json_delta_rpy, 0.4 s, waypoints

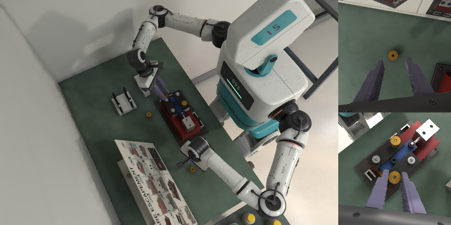R 364 -194 981, -29 35 -89, 77 64 0, 25. L 400 141 891, 0 0 -100, 31 -95 0, 45. Base. Camera 632 372 2118, -19 -38 -91, -88 48 -1

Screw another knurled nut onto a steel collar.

{"right": {"position": {"x": -3.9, "y": 2.0, "z": -1.6}, "rotation": {"roll": 0.0, "pitch": 0.0, "yaw": 0.3}, "grip": 0.00}, "left": {"position": {"x": 3.7, "y": 5.7, "z": -7.2}, "rotation": {"roll": -0.1, "pitch": -0.1, "yaw": 2.0}}, "base": {"forward": 0.1, "left": 0.0, "turn_left": 0.0}}
